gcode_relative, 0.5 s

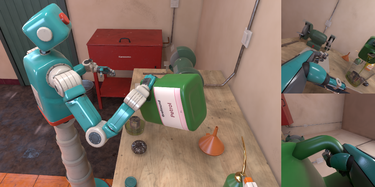R 322 -319 1203, 84 3 -54, 45 51 73, 0, tips 24 43 67, 13 23 47, 3 22 47, -6 19 44, -14 19 44. L 332 71 1061, -28 -95 -12, -96 28 -3, 63, tips 10 8 81, 14 -69 82, 3 -70 83, -8 -70 80, -19 -69 68. Camera -166 -793 1657, 52 61 -60, 75 -66 -1

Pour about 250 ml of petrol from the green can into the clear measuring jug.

T1 G91 G1 X-0.1 Y2.5 Z-0.3 A-1.0 B-0.5 C-0.1 S0.0
